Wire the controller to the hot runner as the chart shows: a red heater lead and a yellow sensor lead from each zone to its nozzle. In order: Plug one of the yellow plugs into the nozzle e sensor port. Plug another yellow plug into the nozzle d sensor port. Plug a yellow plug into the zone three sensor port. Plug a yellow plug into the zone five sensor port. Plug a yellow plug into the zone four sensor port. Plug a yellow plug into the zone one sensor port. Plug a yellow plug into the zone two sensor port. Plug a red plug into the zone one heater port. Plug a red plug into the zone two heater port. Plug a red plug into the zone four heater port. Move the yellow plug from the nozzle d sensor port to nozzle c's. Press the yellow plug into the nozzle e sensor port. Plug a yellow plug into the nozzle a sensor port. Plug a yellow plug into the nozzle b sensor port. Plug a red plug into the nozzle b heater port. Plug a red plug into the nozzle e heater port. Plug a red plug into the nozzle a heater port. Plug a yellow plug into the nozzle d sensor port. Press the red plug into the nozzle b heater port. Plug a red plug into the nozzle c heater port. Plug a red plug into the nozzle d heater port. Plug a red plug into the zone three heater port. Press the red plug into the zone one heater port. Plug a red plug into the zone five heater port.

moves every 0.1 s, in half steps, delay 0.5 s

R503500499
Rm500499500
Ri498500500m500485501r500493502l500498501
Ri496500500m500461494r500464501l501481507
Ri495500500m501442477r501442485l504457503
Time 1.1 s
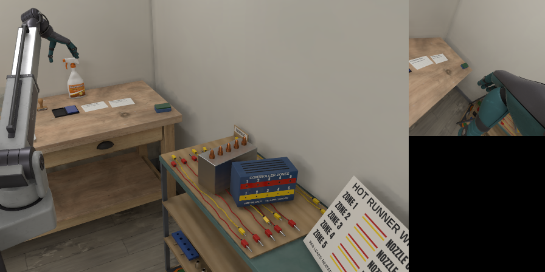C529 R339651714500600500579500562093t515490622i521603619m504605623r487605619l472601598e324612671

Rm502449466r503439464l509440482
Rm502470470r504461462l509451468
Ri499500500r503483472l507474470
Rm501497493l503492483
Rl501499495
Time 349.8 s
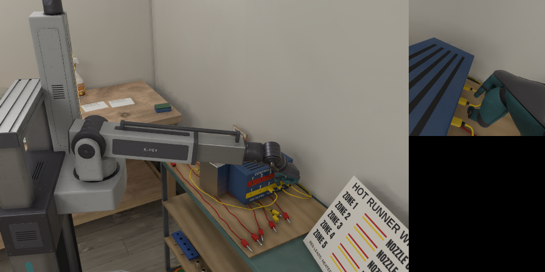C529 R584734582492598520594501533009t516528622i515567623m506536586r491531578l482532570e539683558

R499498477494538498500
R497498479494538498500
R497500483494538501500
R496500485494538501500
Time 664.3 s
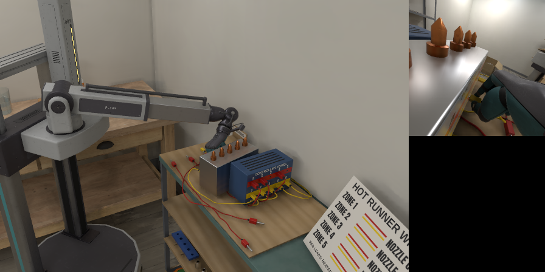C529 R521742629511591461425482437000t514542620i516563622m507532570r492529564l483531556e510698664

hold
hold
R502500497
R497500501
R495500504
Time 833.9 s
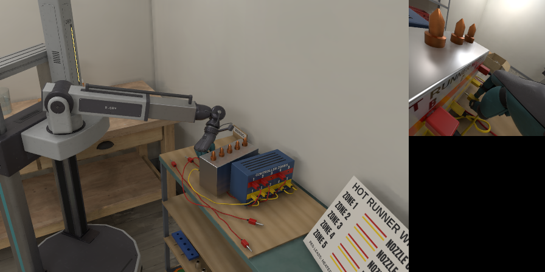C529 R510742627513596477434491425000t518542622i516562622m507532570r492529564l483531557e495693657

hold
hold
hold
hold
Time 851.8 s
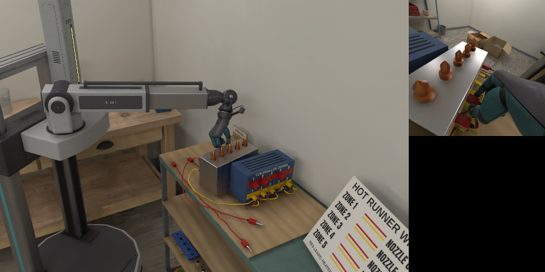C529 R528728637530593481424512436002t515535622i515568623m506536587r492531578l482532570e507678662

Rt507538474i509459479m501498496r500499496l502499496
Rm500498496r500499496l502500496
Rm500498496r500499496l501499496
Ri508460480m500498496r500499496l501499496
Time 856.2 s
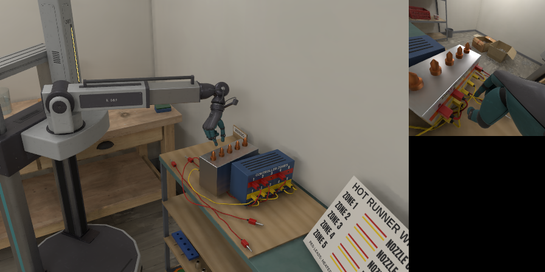C529 R521722644531594484433510426011t515527622i515569623m506536587r492531578l482532570e497673669

R488500499497474505500
R492500497498480503500
R496500495499488502500
hold
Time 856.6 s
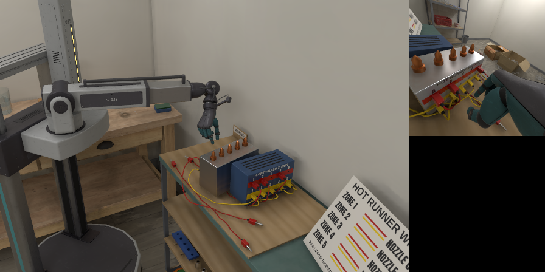C529 R517722648531594488452505413011t515527622i515569623m506537587r492531578l482533570e487674673

hold
hold
hold
R502498494 B499500502
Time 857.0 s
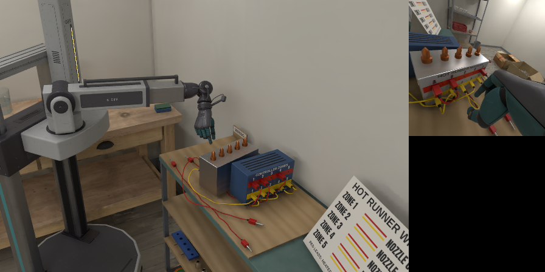C529 R514722648530595491469501405011t515527622i515569623m506537587r492531578l482533570e480674673

R504498491500502500500 B499499503
R505500486 B499498504
R507500483500502500500 B498498506
R508500481500504500500 B498498508
R507500478500504500500 B498498510
R510500475500504500500 B497497511
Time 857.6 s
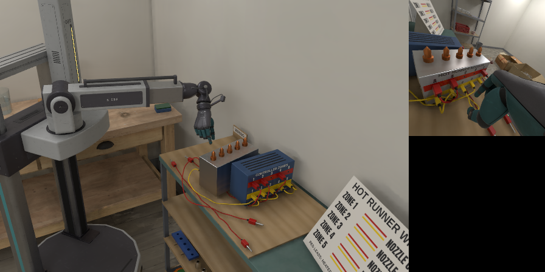C529 R514722648530595492471501404011t515527622i515569623m506537587r492531578l482533570e479674673

R511500473500506500500 B496497512
R511500469500506500500 B496496514
R514500466500506500500 B496496515
R514500461500506500500 B495496516
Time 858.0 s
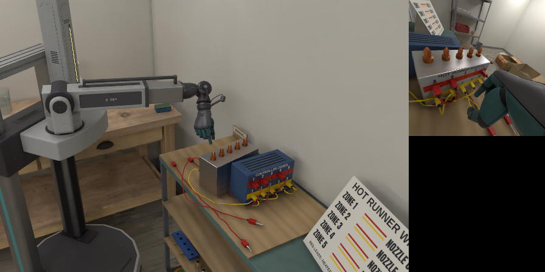C529 R514722648530595491470501404011t515527622i515569623m506537587r492531578l482533570e480674672

R514500461500506500500 B495495518
R514498458500508500500 B495494519
R516498455500508500500 B494494519
R519500455500508500500 B494495520
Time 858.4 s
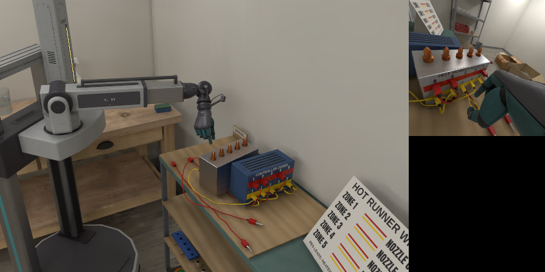C529 R514722648530595491470501404011t515527622i515569623m506537587r492531578l482533570e480675672

R518500456498508499500 B494495521
R518500452498510499500 B494494523
R518500449500510500500 B494493523
R519500447500510500500 B493493523
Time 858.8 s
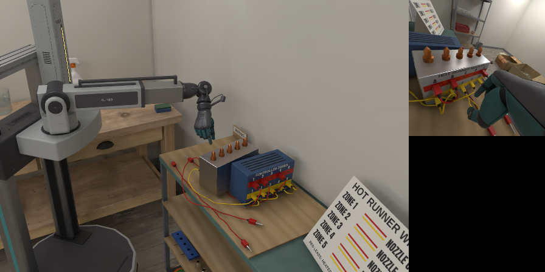C529 R514722648529595492471501404011t515527622i515569623m506537587r492531578l482533570e480674672

R519500450500510500500 B493494523
R519500450500510500500 B493494524
R520500449500508500500 B493493524
R520500446500508500500 B493493524
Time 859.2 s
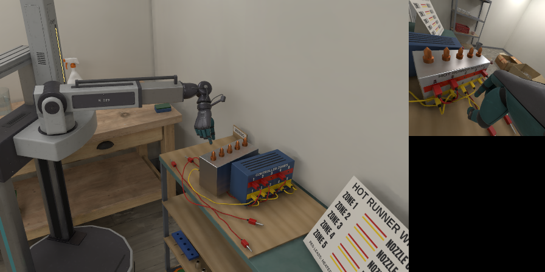C529 R514722648530595491470500404011t515527622i515569623m506537587r492531578l482533570e480675672

R519500447500510500500 B494493524
R520500449498510499500 B494493524
R520500449498510499500 B493494524
R519500450500510500500 B493494523
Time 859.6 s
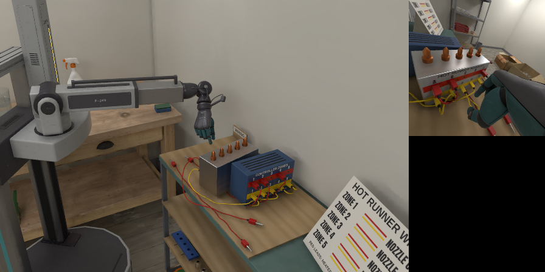C529 R514722648529595491470501405011t515527622i515569623m506537587r492531578l482533570e480675672

R518498449500510500500 B493493523
R516500451500508500500 B494494522
R518500452500508500500 B494494522
R519500457500508500500 B494494521
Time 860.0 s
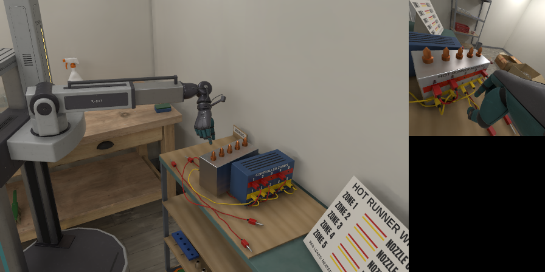C529 R514722647530595491470501404011t515527622i515569623m506537587r492531578l482533570e480675672

R518500456500508500500 B494495520
R515500460500508500500 B495495520
R514500461498508499500 B495495518
R514500461498506499500 B495495517
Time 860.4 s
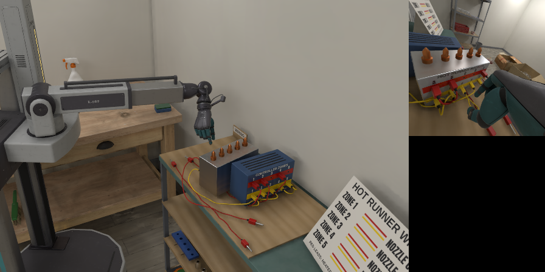C529 R514722647530595491470501405011t515527622i515569623m506537587r492531578l482533570e480675672

R514500466500506500500 B495495516
R512500467500506500500 B496496515
R512500472500506500500 B497497513
R511500476500506500500 B497497511
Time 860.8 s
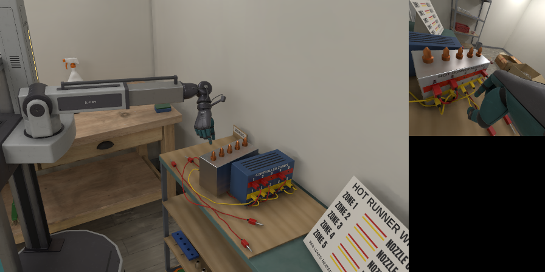C529 R514722648529595492470501404011t515527622i515569623m506537587r492531578l482533570e480675672

R510500478 B497497511
R506500480500502500500 B497497509
R507500483500504500500 B498498507
R505500486 B498499506
